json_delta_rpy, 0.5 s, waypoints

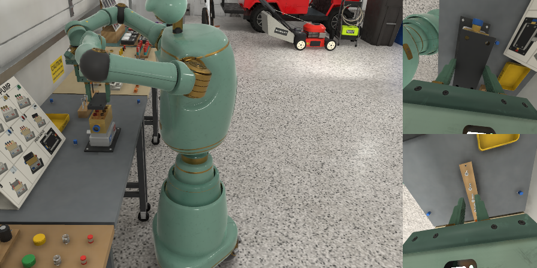R 465 -270 1013, 0 0 -100, 98 -22 0, 22. L 390 16 1034, 0 0 -100, 98 -21 0, 58. Base. Camera 331 1276 1567, -24 -84 -49, -97 25 4

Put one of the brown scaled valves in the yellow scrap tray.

{"right": {"position": {"x": -19.6, "y": 63.5, "z": 16.0}, "rotation": {"roll": 0.3, "pitch": 0.1, "yaw": -31.1}}, "left": {"position": {"x": 5.8, "y": 141.5, "z": 19.3}, "rotation": {"roll": 0.0, "pitch": -0.1, "yaw": 0.0}, "grip": 0.30}, "base": {"forward": -0.1, "left": -0.1, "turn_left": 0.0}}
